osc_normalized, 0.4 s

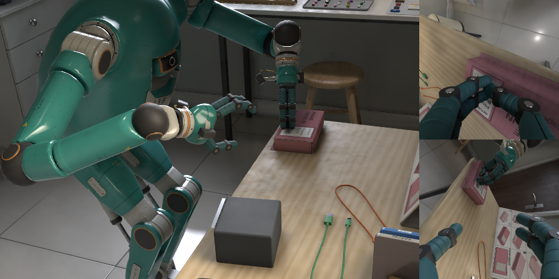R 471 -265 150, 46 81 -37, 36 22 91, 79, tips 0 -48 146, 12 47 147, -12 47 147. L 508 -34 50, 16 -53 -84, -25 80 -55, 0, tips 0 1 143, 12 -5 147, -12 -5 147. Base. Camera 915 -1310 725, -39 79 -47, 91 41 -8

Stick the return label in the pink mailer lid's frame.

[0.000, 0.000, 0.000, 0.000, 0.000, 0.000, -0.25, 0.000, 0.000, 0.000, 0.000, 0.000, 0.000, 0.000, 0.000, 0.000, 0.098, 0.025, 0.000, 0.000, 0.000, 0.000, 1.00, 0.000, -0.012, -0.006, 0.000, 0.007, -0.006, 0.000, 0.007, -0.005, 0.000, 0.000, 0.000]
